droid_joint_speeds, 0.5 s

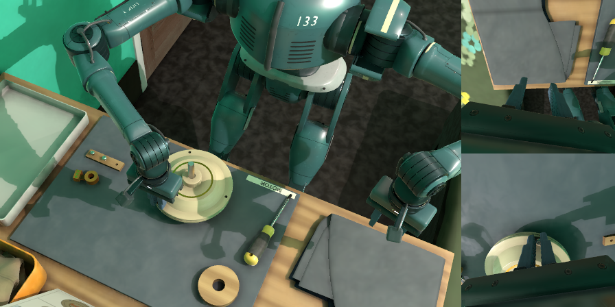R joints 83 29 -91 89 -96 86 -119, 496 -113 72, 0 0 -100, -1 -100 0, 10. L joints 104 75 -94 110 -83 97 -159, 401 363 191, 0 0 -100, -26 -97 0, 40. Torso joints 330. Base. Camera 938 228 1104, -51 -20 -83, -42 91 4

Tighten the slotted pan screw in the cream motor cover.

[-0.06, 0.03, 0.08, 0.03, -0.05, 0.06, 2.07, 0.87, 0.00, 0.00, 0.00, 0.00, 0.00, 0.00, 0.00, 0.63, 0.000, 0.000, 0.000, 0.000]
